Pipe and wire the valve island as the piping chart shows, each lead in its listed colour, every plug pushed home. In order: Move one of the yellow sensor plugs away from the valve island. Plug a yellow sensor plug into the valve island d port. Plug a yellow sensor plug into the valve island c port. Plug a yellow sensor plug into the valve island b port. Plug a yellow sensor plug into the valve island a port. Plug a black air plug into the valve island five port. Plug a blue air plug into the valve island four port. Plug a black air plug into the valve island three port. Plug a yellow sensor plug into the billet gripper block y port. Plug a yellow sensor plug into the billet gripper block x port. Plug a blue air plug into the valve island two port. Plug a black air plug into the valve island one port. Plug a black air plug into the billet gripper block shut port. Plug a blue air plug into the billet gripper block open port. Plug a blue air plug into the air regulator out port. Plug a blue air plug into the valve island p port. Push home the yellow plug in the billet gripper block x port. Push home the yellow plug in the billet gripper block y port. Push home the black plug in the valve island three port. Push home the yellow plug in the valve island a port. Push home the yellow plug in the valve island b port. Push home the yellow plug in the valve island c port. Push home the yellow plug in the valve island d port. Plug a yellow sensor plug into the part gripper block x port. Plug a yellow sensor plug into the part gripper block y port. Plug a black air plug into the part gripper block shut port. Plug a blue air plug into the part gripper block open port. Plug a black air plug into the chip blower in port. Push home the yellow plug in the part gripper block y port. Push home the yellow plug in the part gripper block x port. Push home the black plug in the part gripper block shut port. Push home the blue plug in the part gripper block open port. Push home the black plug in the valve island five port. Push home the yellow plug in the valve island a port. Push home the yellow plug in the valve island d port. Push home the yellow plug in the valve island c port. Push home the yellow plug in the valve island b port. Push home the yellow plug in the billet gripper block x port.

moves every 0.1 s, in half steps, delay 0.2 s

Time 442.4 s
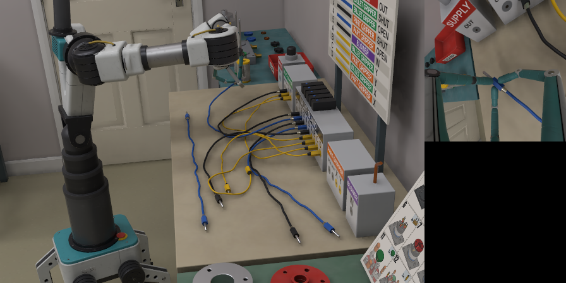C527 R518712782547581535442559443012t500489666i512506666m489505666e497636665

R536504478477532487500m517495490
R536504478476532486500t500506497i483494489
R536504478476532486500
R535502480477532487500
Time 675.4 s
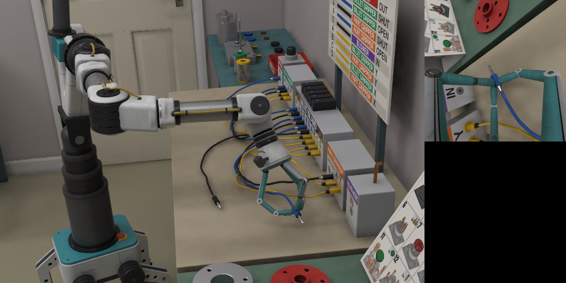C527 R541716554528582449455558568009t500492664i513506668m489503668e428643578

R393478544499524502500
R393480549500520500500
R402480550
R415482551m506499497
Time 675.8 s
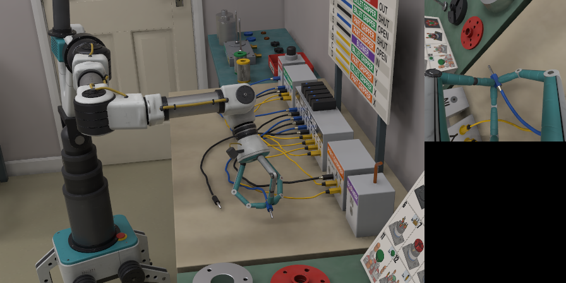C527 R524713558520580444468559574009t500492664i513506668m489503668e419643576

R439482551501492503500
R462482549501482503500t500501499e462500496
R483482547502470501500e465504498
R495482547502464501500
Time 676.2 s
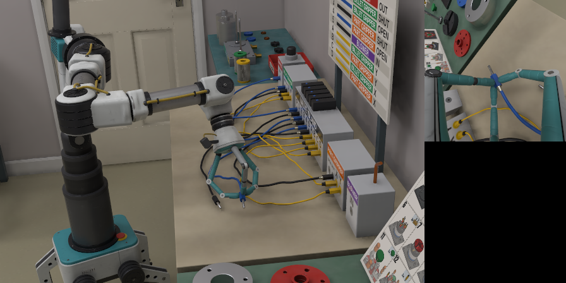C527 R508710567518580443471560575009t500492664i513506668m489503668e410641574

R502482547502458501500
R505480547500458500500t500502499i491497495m507498496
R503480545500458500500
R503482545501458498500
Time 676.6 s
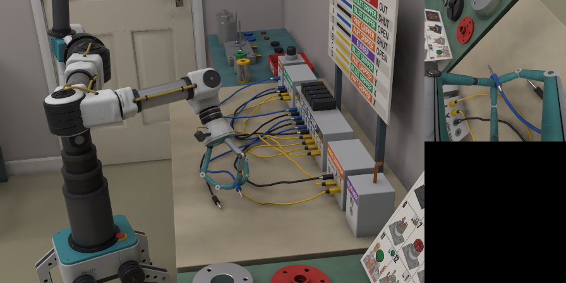C527 R508708575528581448456559568009t500492663i513506668m489503668e403641574

R506482545501456498500e458504501
R510484543501456498500
R518486538500458500500
R525490534500458500500
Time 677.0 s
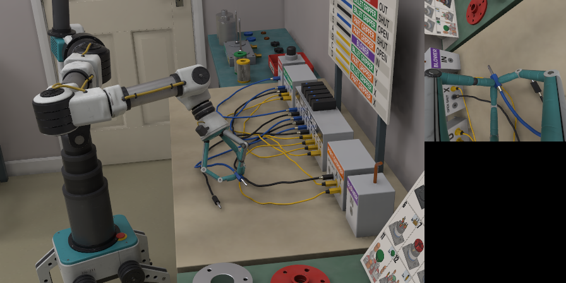C527 R510705584540581457441559555009t500492663i512506668m489503667e397640574

R537494532501458498500
R543498529501458498500m508498496
R548502525501458498500e508508498
R551502525500456500500e520510499
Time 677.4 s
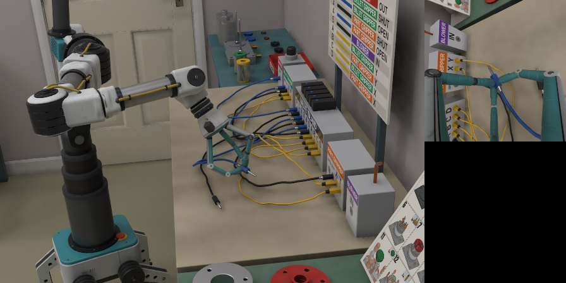C527 R515704591550581468428559538009t500493663i512506668m489503667e394640574

R551504525500456500500
R549502523501458498500
R549502523501458498500
R549502523500460500500i491496496
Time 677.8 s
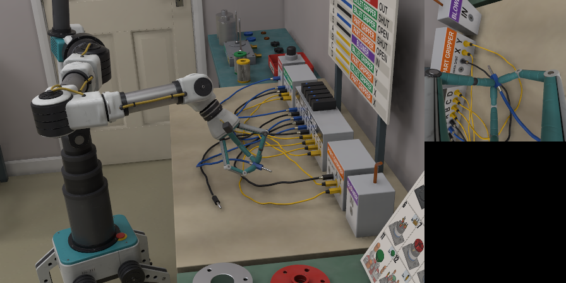C527 R525705597556581482421559518009t500493663i512507668m489503668e397642574

R549504521496462499500
R544506520488466499500
R538508516479472498500
R532508514472476498500
